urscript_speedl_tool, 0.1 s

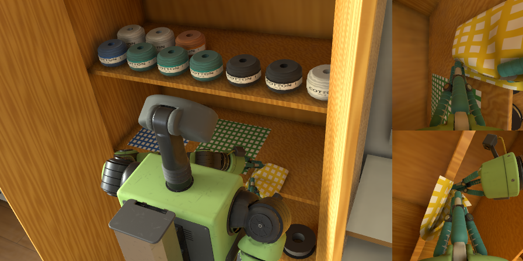R 62 1050 1034, 13 0 99, -86 -50 11, 4. L 93 1044 1114, 81 50 32, 2 52 -86, 2. Camera 1073, -8 61 79, 99 13 0

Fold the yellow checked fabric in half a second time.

speedl(in_tool([0.005, 0.008, 0.004, 0.00, 0.00, 0.00]), a=5) # right
rq_move(254) # right
speedl(in_tool([-0.011, -0.006, -0.009, 0.00, 0.00, 0.00]), a=5) # left
rq_move(255) # left
